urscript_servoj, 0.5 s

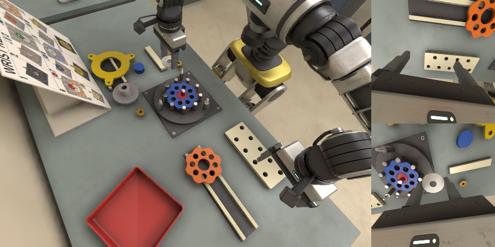R joints 101 26 -96 115 -82 85 -98, 350 -45 116, 0 0 -100, 12 -99 0, 53. L joints -34 70 51 125 -95 112 -160, 269 434 115, 0 0 -100, 0 -100 0, 110. Torso joints 364. Base. Camera 547 384 566, -27 -37 -89, -89 45 8
servoj([1.7563, 0.4464, -1.6685, 2.0081, -1.4296, 1.4805, -1.7161]) # right
rq_move(133) # right
servoj([-0.5895, 1.2161, 0.8955, 2.1804, -1.6643, 1.9587, -2.7941]) # left
rq_move(0) # left
set_torso([0.364])
set_base([0.000, 0.000, 0.0000])

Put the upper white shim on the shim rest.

servoj([1.7690, 0.8592, -1.6982, 2.1610, -1.4514, 1.5187, -1.9725]) # right
rq_move(156) # right
servoj([-0.5886, 1.2182, 0.8967, 2.1805, -1.6624, 1.9609, -2.7926]) # left
set_torso([0.363])
set_base([0.000, 0.000, 0.0004])
